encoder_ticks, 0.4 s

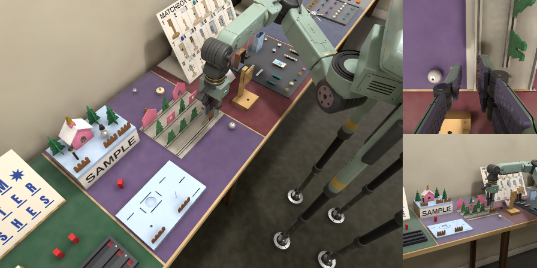R joints 45 104 -79 124 -73 90 2, 590 128 92, 1 1 -100, 98 -21 0, 20. Torso joints 613. Base. Camera 350 707 827, 25 -52 -82, -90 -44 0
2564,3234,1144,3462,1222,3071,2074,20,613,0,0,2048

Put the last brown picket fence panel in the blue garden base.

2614,3218,1131,3475,1203,3071,2034,20,613,0,0,2048
